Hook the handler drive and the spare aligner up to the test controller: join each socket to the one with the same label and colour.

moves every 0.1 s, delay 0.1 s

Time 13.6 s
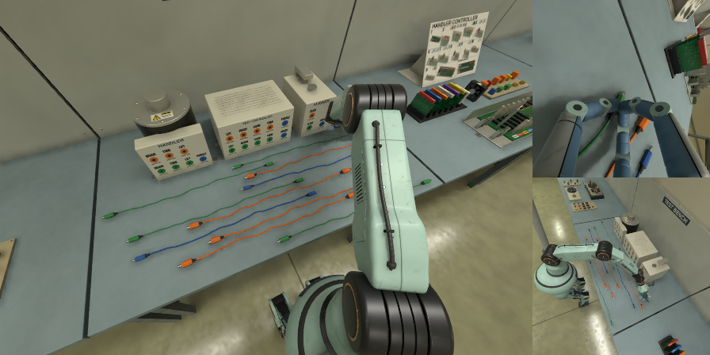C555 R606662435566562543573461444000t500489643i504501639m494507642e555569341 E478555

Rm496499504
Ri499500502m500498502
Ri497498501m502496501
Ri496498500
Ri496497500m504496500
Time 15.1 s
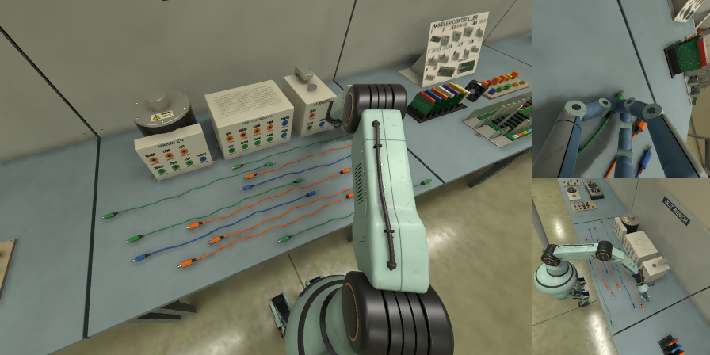C555 R606661435566562543573461444002t500485645i502497642m500509645e555569341 E478555

R501496499t500503501
R500500500t500505500
Rt500505500
Rt500505500
Rt500506497i490496495m509493494
Rt500516490i478489484m522486483
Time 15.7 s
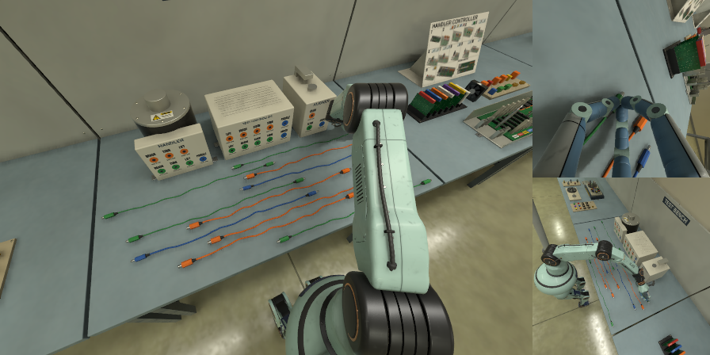C555 R606661435566562543573461444002t500489647i508504647m495505648e555568341 E478555

Rt500523484i470484474m531480472
Rt500519487i475488479m526483477
Rt500505495i490498492m508493490
Rt500491501i507508501m489504499
Rt500487502i513511502m484508501
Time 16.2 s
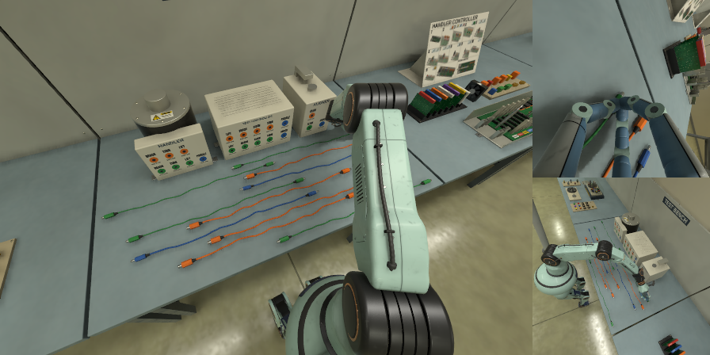C555 R606661435566562543573461444000t500491645i507500645m497503646e555568341 E478555

Ri512510503
Rm486505503
hold
Rt500499500m497501500
Rm501500500
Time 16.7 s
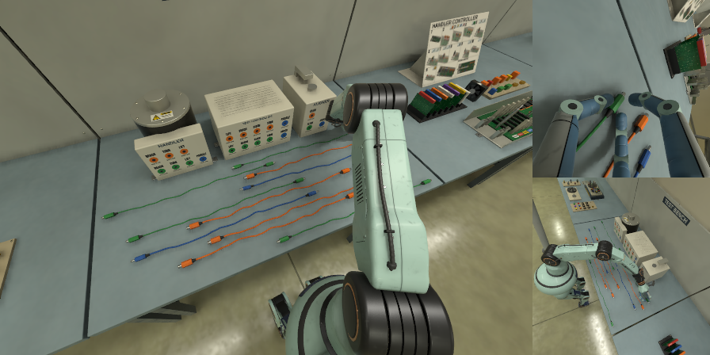C555 R606661435566562542573461444028t500479647i519510647m481511647e555568341 E478555

Rm501500500
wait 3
R501502501
R501503503t500501500i499500500m501499500
Rt500505498i493497497m507496497
R500501501t500504500i497498500m504498500
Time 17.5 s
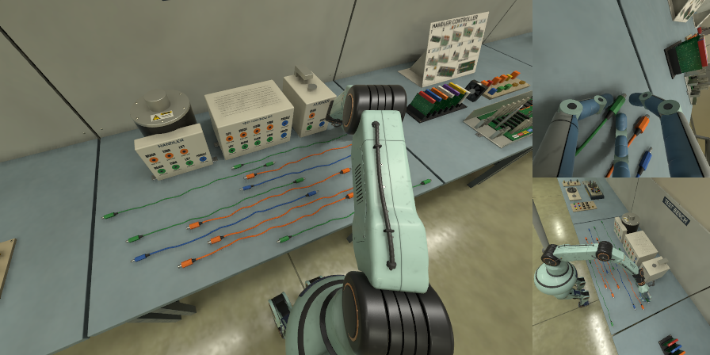C555 R607662436566562542573461444027t500479646i519510647m481511647e555569341 E478555

R500501500t500507497i490495496m509495496
Rt500500501i500500501m500500501
R500501500t500507497i490494495m510494495
Rt500507497
Rt500504499i496498498m505497498
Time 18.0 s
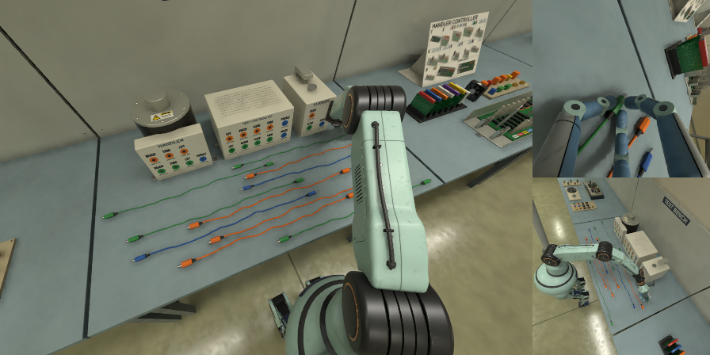C555 R607662436566562542573461444008t500485645i508504642m490507644e555570341 E478555

Rt500501500i502501501m499498500
Rt500500501i505503503m497498501
Rt500502500i503502502m498497501
Rt500505498i497498499m503495498
R500501501t500506497i495497497m505494497
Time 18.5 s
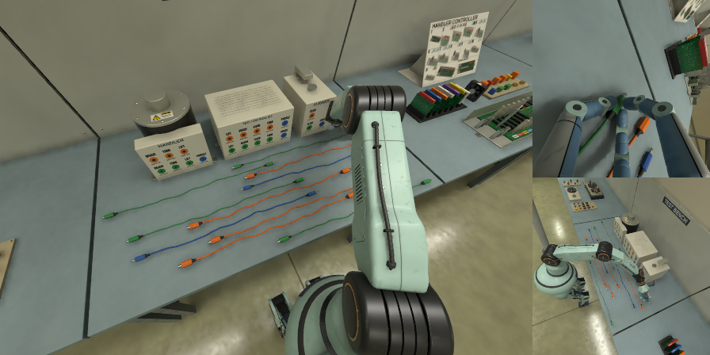C555 R607662436566562543573461444010t500485646i510506644m489508645e555570341 E478555

Ri495497498
Rt500504498i498499499m503494498
Ri500500501
Rt500503499i501501501m502494499
Rt500502499m501496499
Rt500501500m500499500
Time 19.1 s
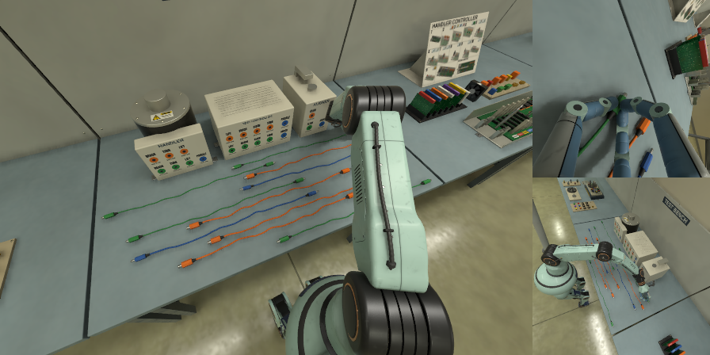C555 R606662436566562542573461444006t500486645i506503643m491508645e555570341 E478555

Rt500499500i500500499m499501500
Rt500497500i502501500m497502500
Rt500496500i503502500m496502500
hold
Rt500499500i502501500
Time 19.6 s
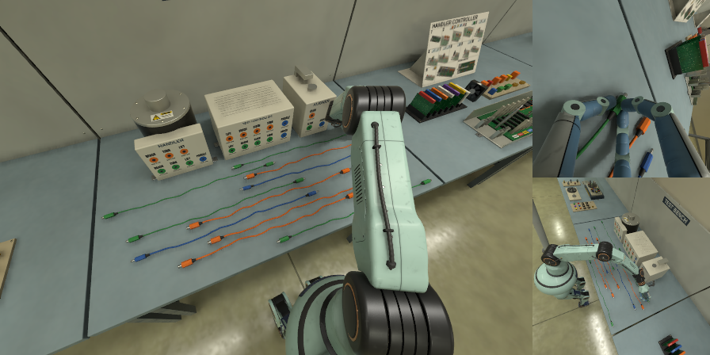C555 R606662436566562542573461444012t500483645i508505642m488510645e555570341 E478555

Rt500499500i505503502m497500501
Rt500498500i506503502m497500501
Rt500498501i507504503m496500501
Rt500498501
R500501500
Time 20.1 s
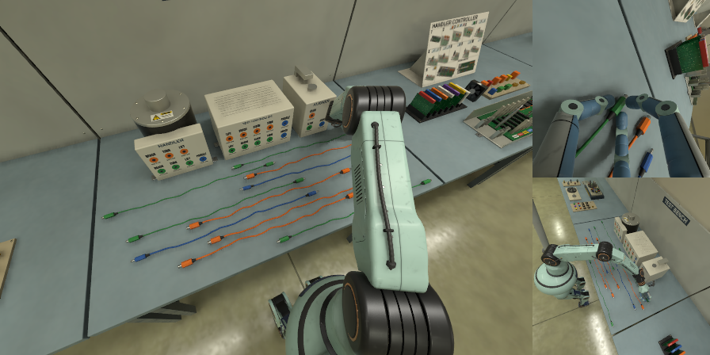C555 R607662436566562542573461444021t500481646i515509645m484510646e555570341 E478555

R500502500
R500503500t500498501
Rt500497501
R500503499
Rt500496501
hold
hold
Rt500496502
Rt500495502
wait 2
Rt500501500i497498499m503498499
Rt500508497i489494495m511493495
Rt500515493i482489489m519489489
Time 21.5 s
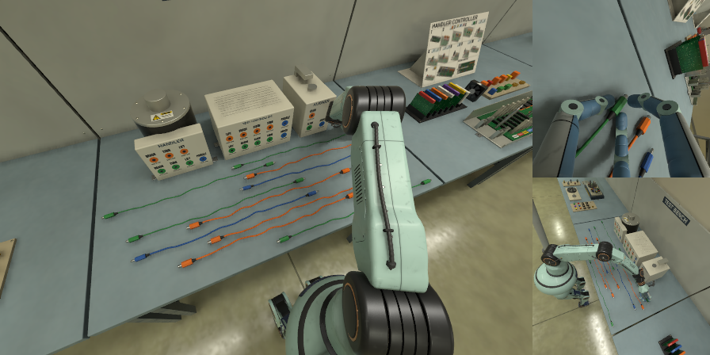C555 R607662436566561543573461443022t500481646i516509645m483510646e555570341 E478555

Rt500514494i483490490m517490490
Rt500506497i496497498m507493496
R500501500t500507497m507492495
Rt500509496i496498499m509490494
Rt500508497i497498500m508491495
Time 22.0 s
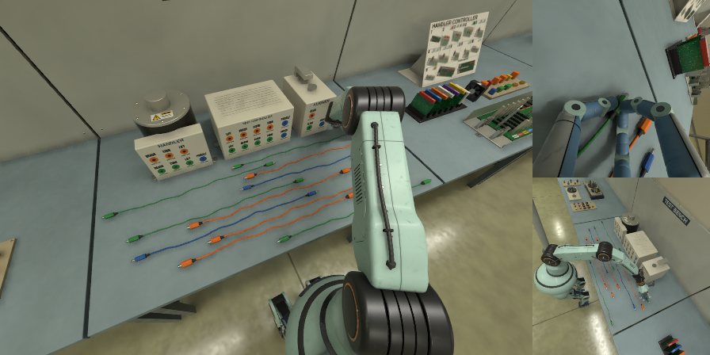C555 R606663436566562543573461444007t500486644i505503640m489508644e555570341 E478555

Rt500509496i496498498m509490493
Ri496497498m510489493
Rt500507496i498498499m508490494
Rt500508496i497498499m509489494
Rt500515492i489494493m517485487
Rt500518489i486492489m520483483
hold
Rt500517490i487492490m519483484
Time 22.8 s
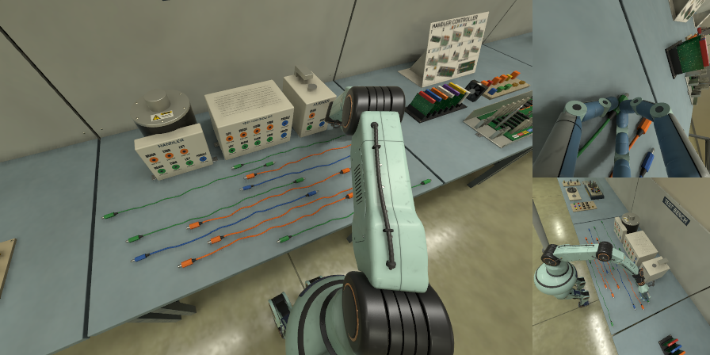C555 R606663436566562543573461444005t500487644i504503640m490508644e555570341 E478555

hold
Rt500519489i486492490m521481481
hold
R500501501
R500499501i487493491m521480481
R500499500t500516490i487492490m523485482
R500498500t500514492i489493492m522487484
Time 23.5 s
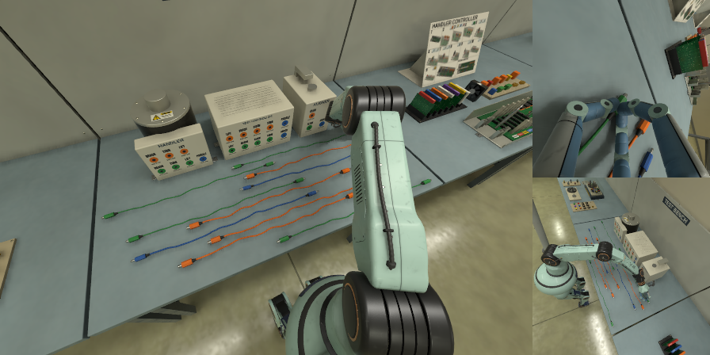C555 R606662436566562542573461444001t500489643i501501638m489507644e555570341 E478555

R500494501t500509495i496497497m516490489
R500491501t500506497i499499500m510492493
R501491500t500501500i505503503m501495498
R501491500t500499500i505503503
R501491500t500495503i509506507m495500503
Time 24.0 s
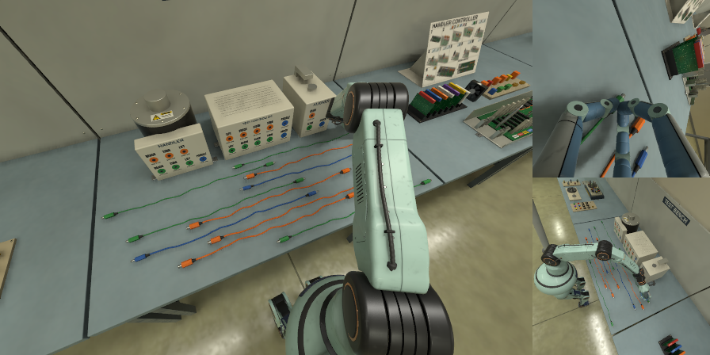C555 R607659436566562543573461444000t500489643i503501639m492507643e555568341 E478555

R501491499t500499501i503502504m500499501
R500502500t500504499i495498499m506497498
R499506501t500508496i491495494m510494494
Rt500507497i492496495
Rt500505498i494497496m507496496
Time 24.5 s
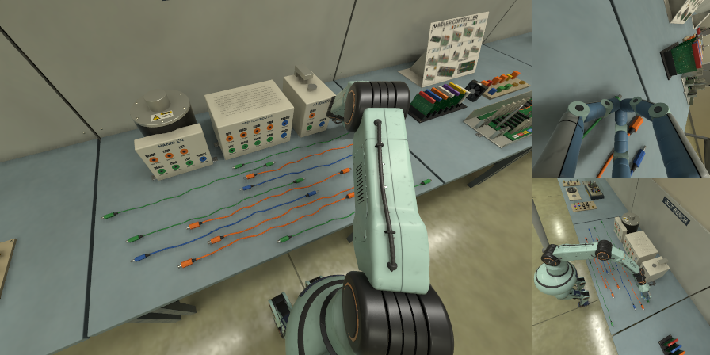C555 R607658436566562542573461444000t500491643i506502642m493503643e555567340 E478555

hold
R501499499500500501500t500491503i510506504m491506504
R501497499498500503500
R501494500496500506500t500488503i512508504m488508504
R502491500494500509500i508505502
R503489500493500511500t500492501i508505501m492505501
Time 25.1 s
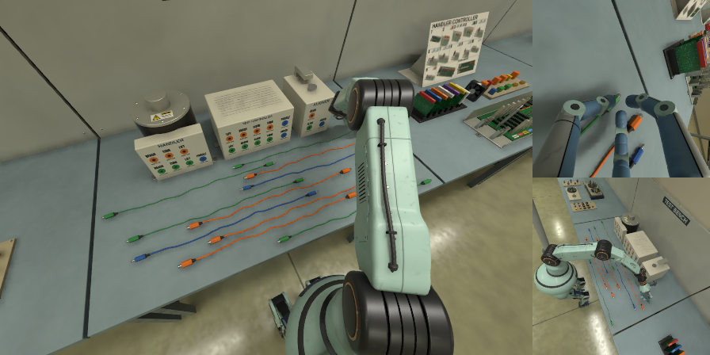C555 R607656436562567540575463445021t500481646i516509646m484509646e556566340 E478555

R502489501493500512500
R501490501493500511500t500494500i506503500m494503500
R500491501494500509500
R500495500496500506500
R500498500i501501500
